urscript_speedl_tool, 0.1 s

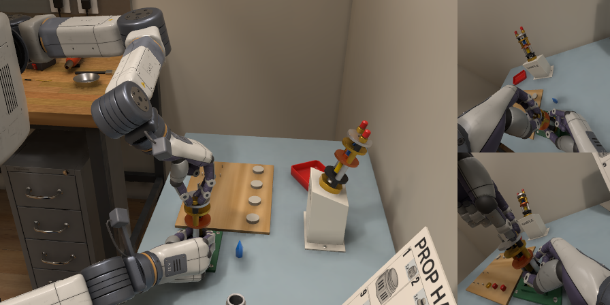R -57 611 744, 15 36 92, 99 -12 -12, 7, tips 22 31 124, 17 63 125, 6 43 72, -10 40 64, -21 39 58. L -60 512 731, 3 100 1, -86 3 -51, 6, tips 15 -36 124, 23 -56 125, 6 -57 125, -10 -43 56, -22 -42 51. Base. Camera 1475, 0 50 87, 100 -1 0

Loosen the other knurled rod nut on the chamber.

speedl(in_tool([0.000, 0.000, 0.000, 0.00, 0.00, 0.00]), a=5) # right
rq_move(233) # right
set_thumb([0.000, 0.000, 0.000]) # right
set_index([0.000, 0.000, 0.000]) # right
set_middle([0.000, 0.000, 0.000]) # right
set_ring([0.000, 0.000, 0.000]) # right
set_little([0.000, 0.000, 0.000]) # right
speedl(in_tool([0.004, 0.003, -0.001, -0.02, -0.02, -0.05]), a=5) # left
rq_move(255) # left
set_thumb([0.000, 0.000, 0.000]) # left
set_index([0.000, 0.000, 0.000]) # left
set_middle([0.000, 0.000, 0.000]) # left
set_ring([0.000, 0.000, 0.000]) # left
set_little([0.000, 0.000, 0.000]) # left
set_base([0.000, 0.000, 0.00])
